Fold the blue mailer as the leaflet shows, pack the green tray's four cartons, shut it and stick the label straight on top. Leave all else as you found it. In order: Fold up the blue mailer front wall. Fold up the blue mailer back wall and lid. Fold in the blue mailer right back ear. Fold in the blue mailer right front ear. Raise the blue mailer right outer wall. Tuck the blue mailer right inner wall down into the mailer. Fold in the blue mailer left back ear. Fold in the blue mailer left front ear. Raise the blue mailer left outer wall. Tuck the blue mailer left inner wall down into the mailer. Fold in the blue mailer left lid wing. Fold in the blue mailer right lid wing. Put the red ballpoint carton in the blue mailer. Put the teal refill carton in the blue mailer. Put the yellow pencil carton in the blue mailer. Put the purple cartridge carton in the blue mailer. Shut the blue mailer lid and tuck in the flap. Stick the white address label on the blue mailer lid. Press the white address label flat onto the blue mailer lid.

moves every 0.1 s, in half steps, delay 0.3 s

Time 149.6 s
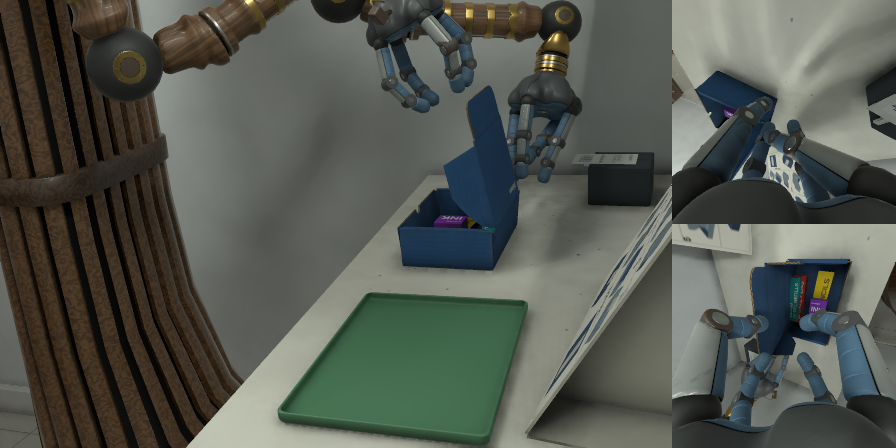C518 R538548563542589484466532588068t500456679i544500679m500544679r456500679e418524538 L581593594472587460562548562000t500472661i532495689m499464690r476497688e499508628

R498498500e515524509 Le500528498
Re517528508 Le500530498
Re517528508 Le502532498
Re517528508 Le502530498
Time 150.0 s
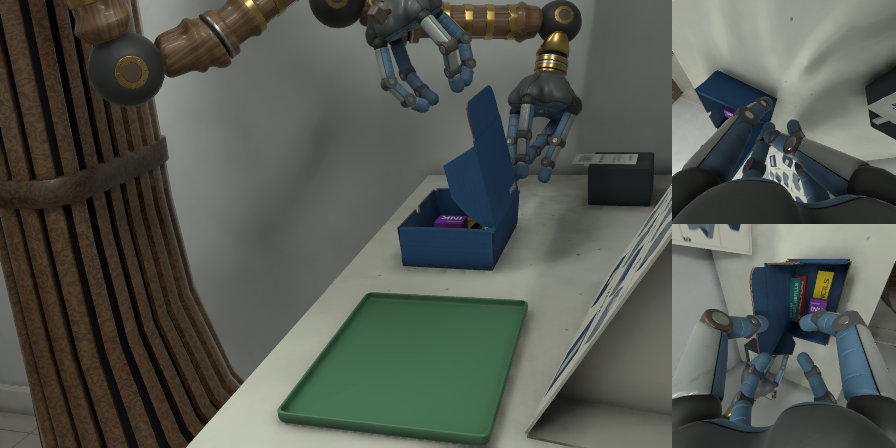C518 R537548563542589484466532589068t500456679i544500679m500544679r456500679e418526539 L581593594472587460562548562000t500472661i532495689m499464690r476497688e498510627

R496500498e515522507 Le504524498
Re513516505 L496500500
hold
hold
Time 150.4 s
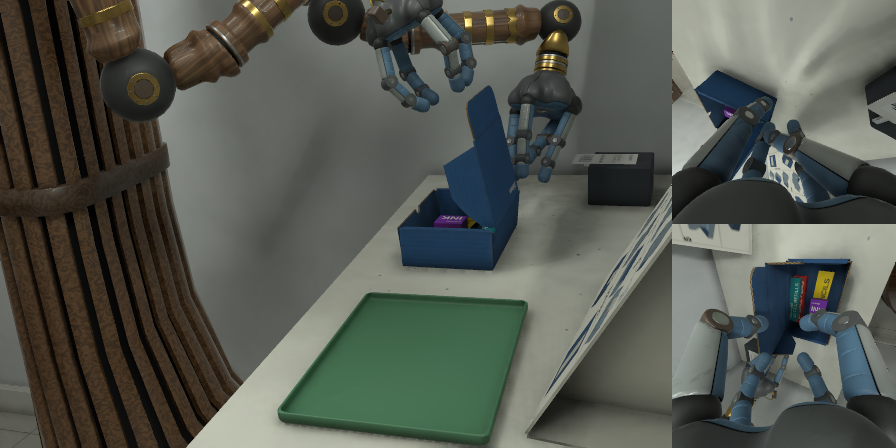C518 R538548563542589484466532588068t500456679i544500679m500544679r456500679e421532540 L581593594472587460562548562000t500472661i532495689m499464690r476497688e497518627

hold
L498498498
R498500498
R500498498t500502500i497500499m500498500r502500500 L499498494500502500500
